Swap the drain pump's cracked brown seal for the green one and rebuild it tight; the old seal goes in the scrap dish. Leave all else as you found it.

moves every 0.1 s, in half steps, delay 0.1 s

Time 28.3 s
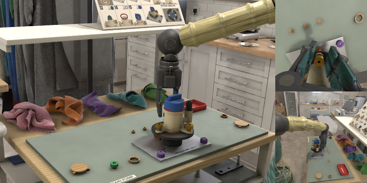C517 R530606543500600500599500484031e642506521

R508500497500566500500e488466465
R501500498500512500484
R491500501502442501500e509530532
R485502505500398500500e513554555
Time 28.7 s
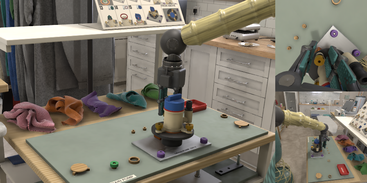C517 R531606542500600500590500457022e641505520

R482500502500384500500e510560556
R481500499500382500500e508558550
R481500495500382500500e503554546
R482500491499382502504e503550542
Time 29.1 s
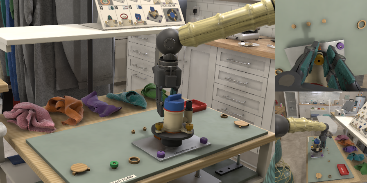C517 R528606542501600500592499539022e642517530

R485500488499382502500e504548538
R489500489499408502500e504536527
R494500493499454502500
R496500499
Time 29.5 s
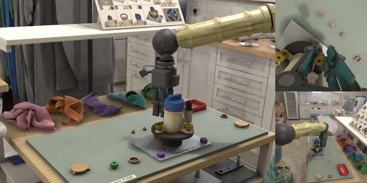C517 R526606540501600500543499590022e643523536

hold
hold
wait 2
R500500504499544502515
R505500510499588502509e500472478
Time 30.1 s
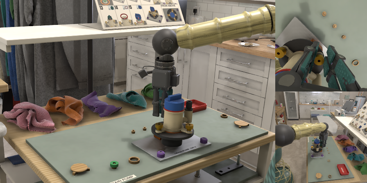C517 R526606540501600500544500590022e643522535

R509500510500604500500e500464472
R512500509500604500500e500460468
R515498506502606501500e498456463
R514498501502606501500e497454458
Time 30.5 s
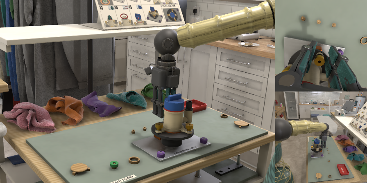C517 R528606542500600500594500534031e642514528

R516498498500606500500e492450454
R517498496500602500500e489450451
R512498496500578500500e490460460
R506498496500544500484e492478476
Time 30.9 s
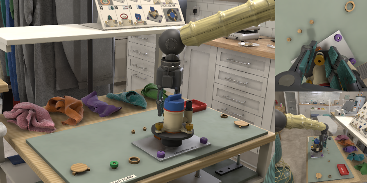C517 R531606542500600500591500459031e641504518

R496500500500482500500
R488502504501424498500e508540540
R483502504500398500500e511554554
R482502502500392500500e510554551
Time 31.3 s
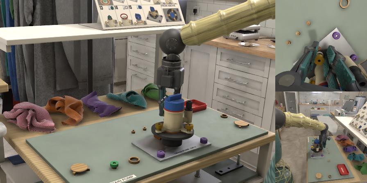C517 R530606542500600500598500483022e642509524

R482502497500392500500e505552547
R483502495499392502504e505548543
R483502493499392502500e504546538
R484502492499398502500e502544533
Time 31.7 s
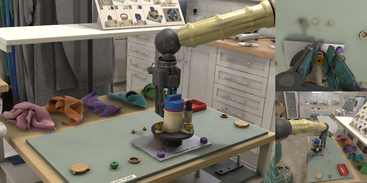C517 R527605541501600500581499558022e643519533

R488500491499418502500e503534525
R491500494499454502515e503520514
R497500503499516502509e503498499
R505502509499574502500
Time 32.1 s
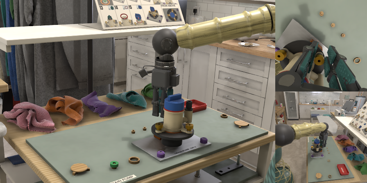C517 R525606540501600500547500588038e643523535

R512498509501602503500e503462471
R512498507500606500500e502460468
R515498506500606500500e497456464
R516498504500606500500e497454458
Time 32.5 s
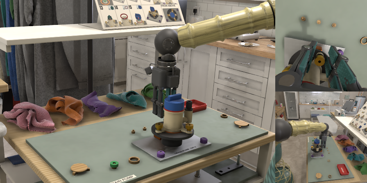C517 R528606542500600500594500534031e643514528

R516496498500606500500e492450454
R515496495500600500500e489450453
R510498495501580498500e488460459
R506500496501546498484
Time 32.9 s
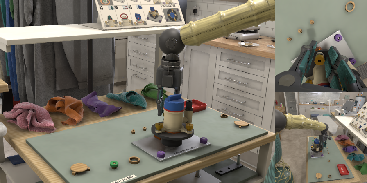C517 R531605542500600500592500460031e641504519

R497500501500482500500
R488500504500424500500e512538541
R483500504500398500500e513554555
R482500502500392500500e510554551
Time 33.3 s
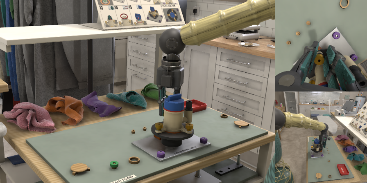C517 R530605542501600500598499483022e642510524

R481500499499392502500e506550545
R483500495499392502504e504548540
R483500493499392502500e503546536
R485500490499398502500e504544534
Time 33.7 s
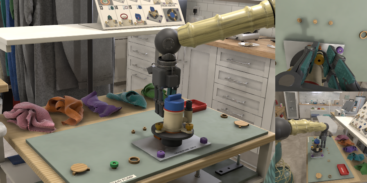C517 R527605541501600500581499559022e643519533

R488500491499420502500
R491500494499454502514
R497500503499520502509
R505500509499578502500e503476482
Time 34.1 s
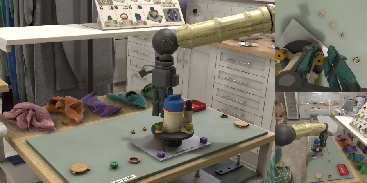C517 R525605540501600500547500588036e642522535

R512498509501608503500e505466472
R516500508500616500500e501458464
R517498507500616500500e497452458
R516496502500616500500e496448455
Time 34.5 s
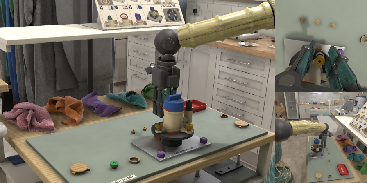C517 R528606542500600500596500528031e643514528

R519498497500616500500e492444450
R517500494500610500500e487444445
R509500495501572498500e489464461
R503498497501528498500
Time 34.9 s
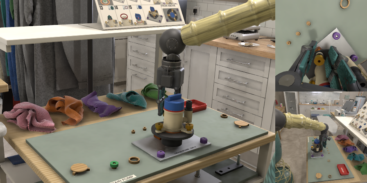C517 R532606542500600500586500449031e641503518

hold
hold
hold
hold
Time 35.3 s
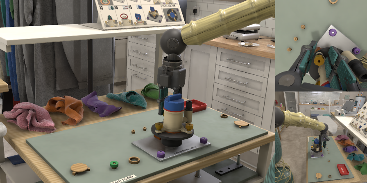C517 R532605542500600500583500445031e641503517

R494502504500456500484
R487500506500412500500e513546548
R483500504500396500500e515556555
R482500502500394500500e509552549
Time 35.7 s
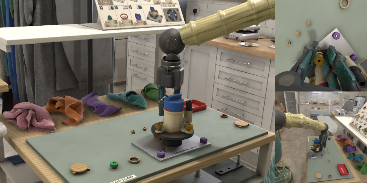C517 R530605542500600500599499483023e642510525

R484500498499394502500e505548543
R485500494499394502500e506546539
R486500492499394502504e503544536
R487500489499398502500e503542531
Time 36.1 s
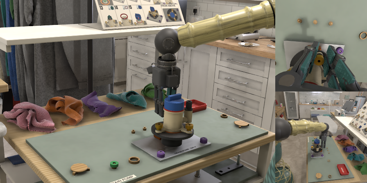C517 R527605542501600500581499559022e643520533

R491500490499420502500e502532522
R494500493499456502515e501520513
R499500502499518502509e501496498
R506500507500574500500
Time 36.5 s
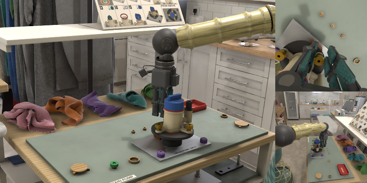C517 R525605540500600500547500588037e643523536

R510498508500602500500e500462472
R512498507500606500500e502462468
R515500506500608500500e501458464
R516500502500606500500e499454459
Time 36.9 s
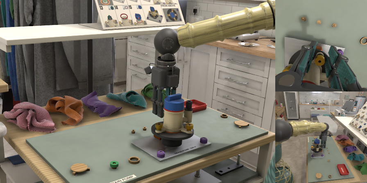C517 R528606542500600500594500534031e643515529

R518498498500606500500e496452455
R516496498500602500500e492450454
R510498497500578500500e489460461
R503500497500544500484e492478477
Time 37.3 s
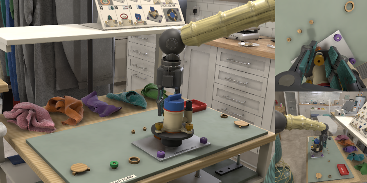C517 R531605542500600500591500459031e642505520

R496502500501482498500e500512511
R490500505500424500500
R483500504500398500500e511550549
R482500502502392501500e509552549
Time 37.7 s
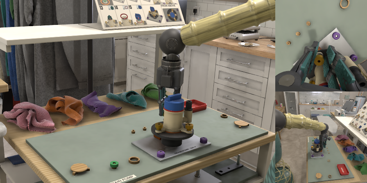C517 R530606542500600500598500482022e642510525

R481500499500392500500e506550545
R483500495500392500504e504548540
R484500492499392502500e503544536
R487500490499396502500e503542531
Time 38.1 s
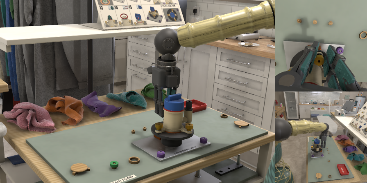C517 R527606542501600500581499559022e643520534

R490500492499420502500e504532523
R496500494499454502515e505520515
R501500503499516502509
R507500509499574502500e501476481
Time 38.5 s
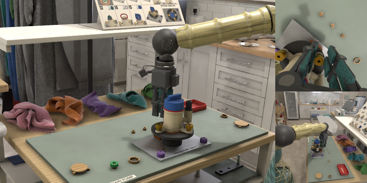C517 R525606540500600500547500588038e643523536

R509496510500602500500e500466472
R510496506500606500500e498460467
R511498504500604500500e499456465
R514498501500606500500e496454460
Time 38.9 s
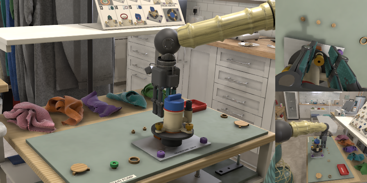C517 R528606542500600500594500534031e643515529

R516498498500606500500e496452455
R515498495500602500500e492452454
R510498495500580500500e491460462
R505500498501544498484e492478477
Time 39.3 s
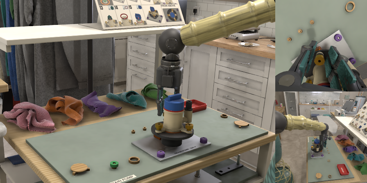C517 R531605542500600500591500459031e642505520

R495500502501476498500
R487500506500416500500e509542542
R483500506499388502500e512558556
R480500501500382500500e507556552
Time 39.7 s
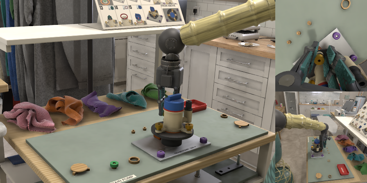C517 R530605542500600500599500487022e643512526

R480498496502382501500e504552545
R481496493502382501504e504548538
R485496490499384502500e504546534
R489496489499392502500e504540529
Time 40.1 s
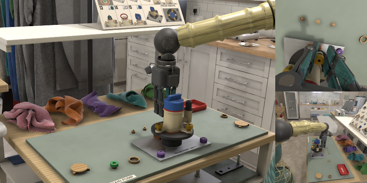C517 R526605541501600500574499567022e643522535

R493496491499428502500e503526519
hold
R498498499500494500500
hold
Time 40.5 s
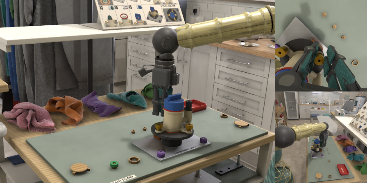C517 R525605540500600500540500592022e643525537

hold
R498476499
R494456500502502501500
R480458496500506500500
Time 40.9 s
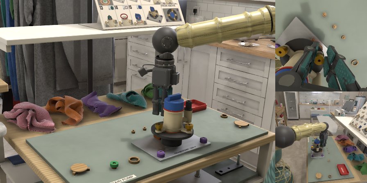C517 R525601540500600500540500592022e644523536

R461478495500508500500e462486494
R436510494500514500500e434490498
R418536491500520500500e411494497
R406550489500522500500e398498496
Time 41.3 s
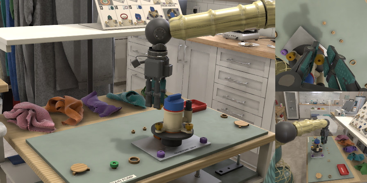C517 R515599539500600500548500588022e630521534

R403552490502522501500e397502494
R407552489501524503500e400506493
R416554489501522503500e409512492
R443558493501514503500
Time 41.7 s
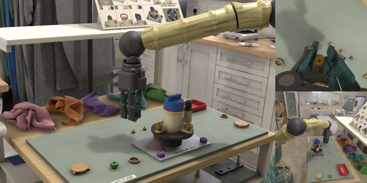C517 R495611537501600500562500578022e608522533

R472560495
R494550500499502502500
R503536499499502502517
R503518499
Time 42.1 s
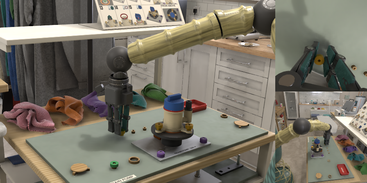C517 R489622536500600500566500575022e603525534

hold
R500500500
hold
hold
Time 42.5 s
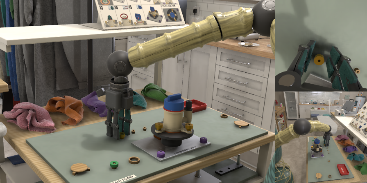C517 R489624536500600500566500575039e603525534

hold
R498476499e504496500
R498450499e510488495
R501422498e516476487
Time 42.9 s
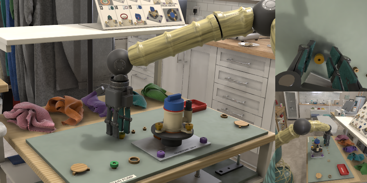C517 R489619536500600500566500575039e604524533

R501406496e518470481
R503394497e517468479
R505392498e520468478
R520398493501504498500e530466478
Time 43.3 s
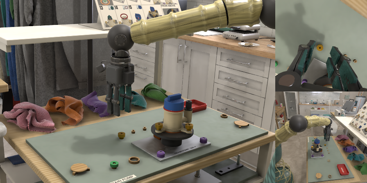C517 R490597536499600500566501575039e608517529

R541408484501506498500e547466480
R565426472500510500500e567466481
R581444463500512500503e582470483
R590466458498514499503e589476486
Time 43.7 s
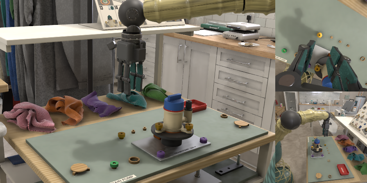C517 R503580531499600501571500571040e623510525

R594482458499514497497e593484487
R600492460499514497500e595492488
R602494460499516497500e599498489
R601494462499516497500e599502488
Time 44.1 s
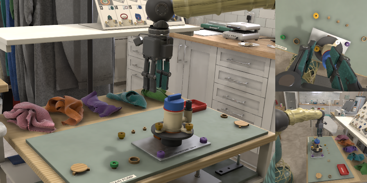C517 R524578522499600500578500562037e644508522

R599494462499516497500e598522502
R592496463498514499500e591548525
R579502469498512499500e575564538
R556512479499508497503e547560538
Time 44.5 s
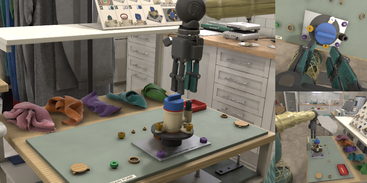C517 R543577514499600500584501554037e663516526

R531518486e523540524
R511514494499502497496e509516510
Re501504503
hold
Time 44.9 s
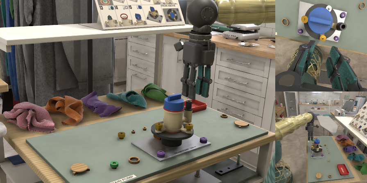C517 R548579513500600500585500552035e667521529

hold
hold
hold
R500518500
R500538500
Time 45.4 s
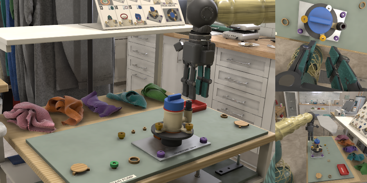C517 R547579513500600500585500552035e667522529

R498556499500508500500
R498566499500518500500e495512513
R496570499502524501500e492512514
R497570497500528500503e490508509
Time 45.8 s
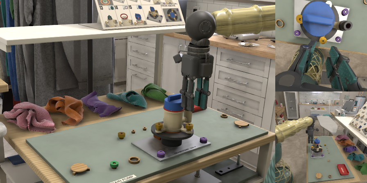C517 R547592513500600500590500545035e665524531

R497558497500534500503e490500503
R495544496502538501495e490494498
R494530498502534501500e492492499
R497522497499524502500e494494498
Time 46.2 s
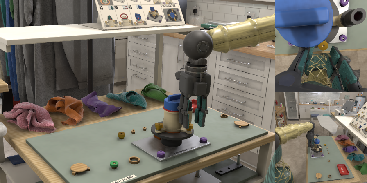C517 R546604512500600501598500520033e662523532

R499512497499512502500
R501504498500504500500
hold
hold
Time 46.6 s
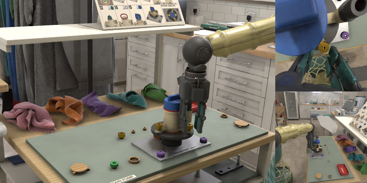C517 R546606512500600500599500512033e662522531

R506498502500456500483
R513498505500412500500e519546527
R516500508500394500500e522556532
R513500511500394500500e517552528
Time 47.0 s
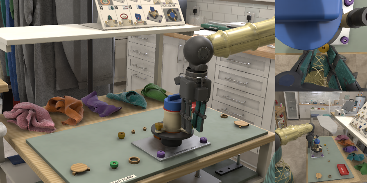C517 R548606513500600500586500551023e665530535

R510502513500396500500e514546525
R506502513500398500493e509540521
R503502514500398500504e505538519
R500500515501400498500e501536520
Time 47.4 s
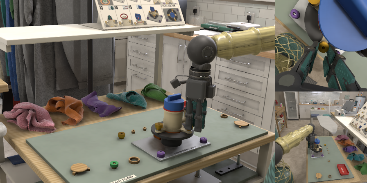C517 R550606515500600500525500597022e668539540

R497500512501420498500
R497500507500446500515
R498502499500504500509
R500500489500564500500
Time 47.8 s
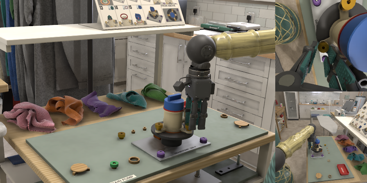C517 R550606518500600500476500597038e667542542

R498498482502594501500e498470484
R497498481502600501500e495470485
R492500486500602500500e490464483
R490498487498604499500e487458478
